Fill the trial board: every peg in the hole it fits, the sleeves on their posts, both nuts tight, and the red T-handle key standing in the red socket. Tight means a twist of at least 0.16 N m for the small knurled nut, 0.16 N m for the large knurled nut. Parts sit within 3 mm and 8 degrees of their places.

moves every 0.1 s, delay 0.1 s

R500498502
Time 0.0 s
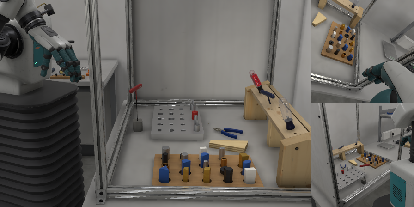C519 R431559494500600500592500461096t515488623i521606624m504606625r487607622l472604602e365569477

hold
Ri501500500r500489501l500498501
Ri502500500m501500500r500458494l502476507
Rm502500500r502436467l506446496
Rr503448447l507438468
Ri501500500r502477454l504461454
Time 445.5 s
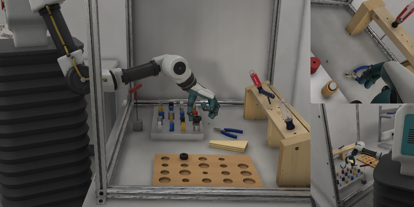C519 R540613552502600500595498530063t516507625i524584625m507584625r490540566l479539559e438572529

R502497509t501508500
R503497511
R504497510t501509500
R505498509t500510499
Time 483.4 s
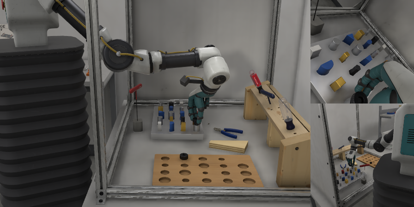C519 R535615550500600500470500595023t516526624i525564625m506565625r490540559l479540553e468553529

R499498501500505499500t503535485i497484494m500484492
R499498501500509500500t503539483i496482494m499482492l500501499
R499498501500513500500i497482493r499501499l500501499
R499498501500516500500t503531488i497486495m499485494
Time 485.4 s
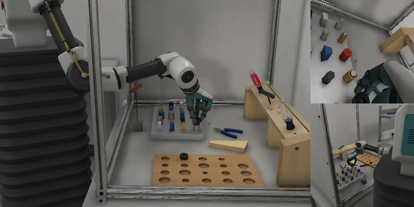C519 R534615551500600500566500575021t506528623i524560624m504567625r490543556l478542551e442568518

hold
Rt522541480
Rt514526491i497490496m499486494
Rt502505499i499498499m499497499
R501498500t499498500i500501500m499502500
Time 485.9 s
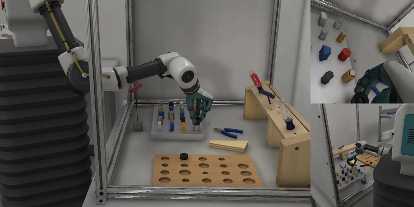C519 R535615551500600500566500575023t508527624i525562625m506567625r490543556l478542551e442568518

Rt499497500i500503500m500504500
Rt501492500i500507500m500508500r500499501l500499501
R500498500500501500500t505490500i500512500m501510500r500499502
Rt506493500i499512500m501504500r500498506l501498505
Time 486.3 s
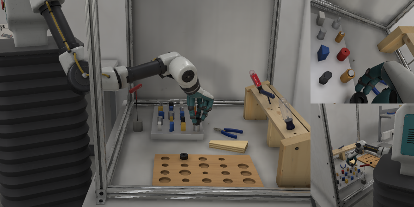C519 R535615551500600500567500574038t508519624i525569625m506575626r490542557l478541551e442568518

Rt506498501i499506501r500499504l500499504
R498499501r500499507l501498506
Rt502502501r500499505
Ri500499500l501499504
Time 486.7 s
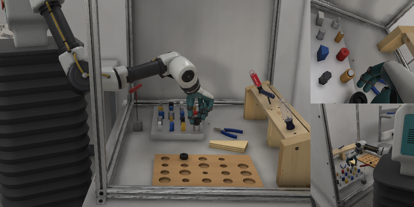C519 R535615551500600500567500574043t514517625i524576626m507575625r490541564l479539558e442568518

Rt501501500
Rr500500501
hold
hold
R500499501
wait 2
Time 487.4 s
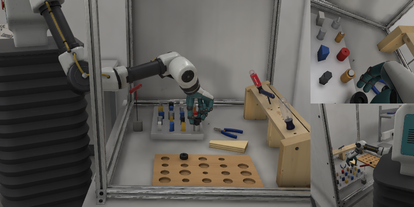C519 R535615551500600500567500574042t515518625i524575626m507575625r490540566l479539560e442568518

hold
R499492501
R498485500
R497480495500503500500
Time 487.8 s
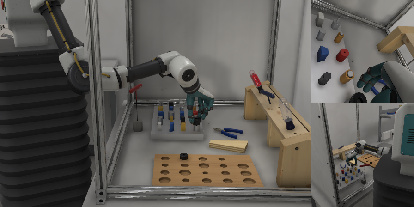C519 R535612551500600500567500574042t515518625i524575626m507575625r490540566l479539560e442568517

R496481489500506500500
R494488480500510500500
R492497472500514500500
R490502467500517501500
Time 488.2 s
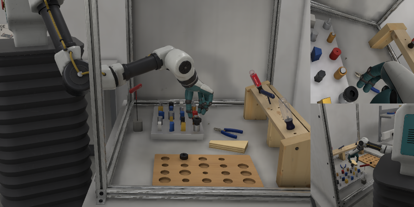C519 R533608543500600500577500564042t515518625i524575626m507575625r490540566l479539560e438566508

R489502466499518500500
R488502465499518500500
R489501465500518500500
R490501466500518500500
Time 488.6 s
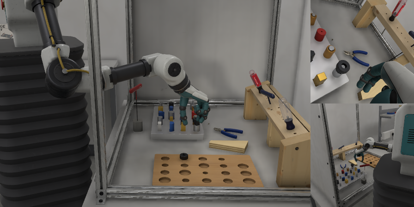C519 R528609528500600500591500542042t515518625i524575626m507575625r490540566l479539560e430561495

R490502467500517500500
R491502470500515500500
R492502472499515500500
R493504473499514500500
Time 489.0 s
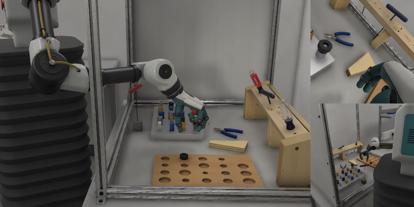C519 R524610515500600500598500519042t515518625i524575626m507575625r490540566l479539560e425554484

R492506474500513500500
R492508474500512500500
R493508474500511500500
R494507479500508500500
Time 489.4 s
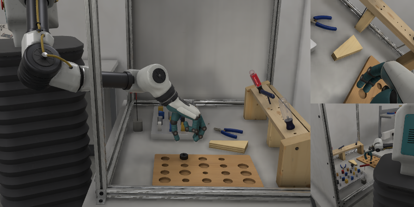C519 R521614503500600500600500502042t515518625i524575626m507575625r490540566l479539560e421549478

R496504485499506500500
R497502493
hold
hold
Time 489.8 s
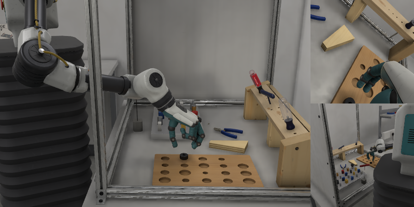C519 R520615499500600500600500496042t515518625i524575626m507575625r490540566l479539560e420547477

hold
hold
hold
R501499501
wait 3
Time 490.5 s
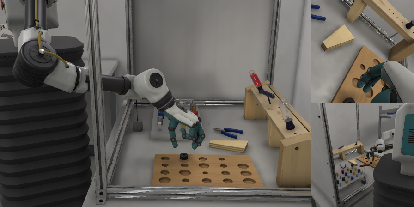C519 R520616499500600500600500496042t515518625i524575626m507575625r490540566l479539560e420547477

R500503502t500502500i500499500m500499500
R500508502500501500500
R500511501
R500511501i500499500m500499500
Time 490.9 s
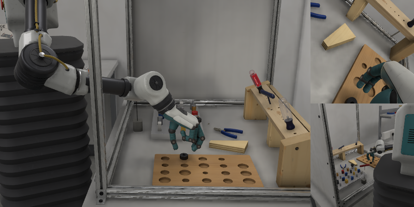C519 R520619499500600500600500496040t515520625i524574626m507574625r490540566l479539560e420551480

R499511502
R499509502
R499508501500500501500
R500506501
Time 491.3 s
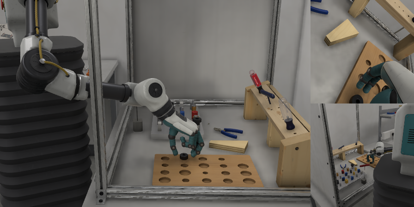C519 R520623499499600500600501496039t515520625i524574626m507574625r490540566l479539560e419554484

R500503501
hold
R500499501
hold
Rt500506500i500494500m500495500
hold
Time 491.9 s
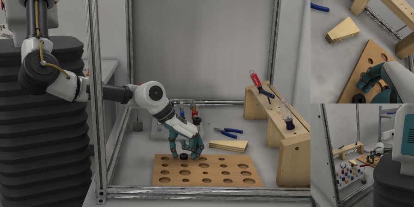C519 R520625499499600500600501496039t515520625i524574626m507574625r490540566l479539560e419555485

Rt500506500i500494500m500495500
Rt500505500i500494500m500495500
Rt500505500i500494500m500495500
Rt500505500i500494500m500495500
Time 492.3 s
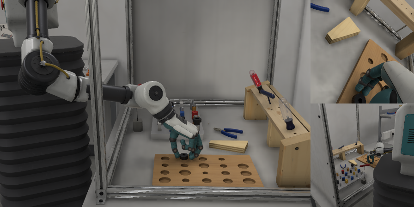C519 R520625499499600500600501496024t515527625i524565626m506567625r490540566l479539560e419555485

Rt500501500i500494500m500495500
Rt500504499i499498499m500498499
Rt500509497i499497498m500497498r500500499l500500499
Rt501514496i499496498m500496498r500500497l500500497
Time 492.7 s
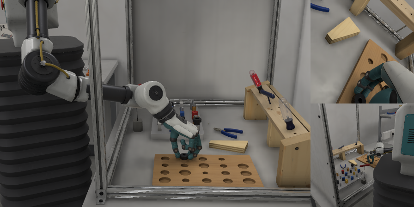C519 R520624499499600500600501496021t515527625i524562626m507564626r490540566l479539560e419555485

Rl501500497
Rt501511497i499494499m499494498r500500497
Rr500500497l501501497
hold
